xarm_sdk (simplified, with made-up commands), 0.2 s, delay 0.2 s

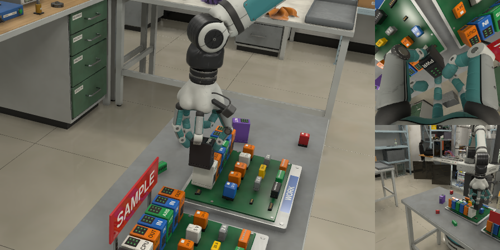R 556 390 147, 0 1 -100, 100 -1 0, 43, tips 0 -48 146, 26 -9 109, 11 17 148, -11 17 147, -25 -8 108. Base. Camera 300 1332 685, 25 -85 -46, -94 -32 8
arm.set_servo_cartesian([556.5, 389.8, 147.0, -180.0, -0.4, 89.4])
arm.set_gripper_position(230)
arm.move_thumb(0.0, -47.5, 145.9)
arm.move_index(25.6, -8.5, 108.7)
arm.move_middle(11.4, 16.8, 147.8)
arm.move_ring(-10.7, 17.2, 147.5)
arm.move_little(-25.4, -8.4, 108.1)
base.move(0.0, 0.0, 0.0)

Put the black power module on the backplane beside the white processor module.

arm.set_servo_cartesian([554.7, 388.2, 139.2, -181.0, -0.6, 88.9])
arm.set_gripper_position(146)
arm.move_thumb(0.0, -42.1, 144.7)
arm.move_index(25.7, -8.7, 108.9)
arm.move_middle(11.1, 13.6, 146.6)
arm.move_ring(-10.1, 13.6, 146.1)
arm.move_little(-25.5, -7.9, 108.7)
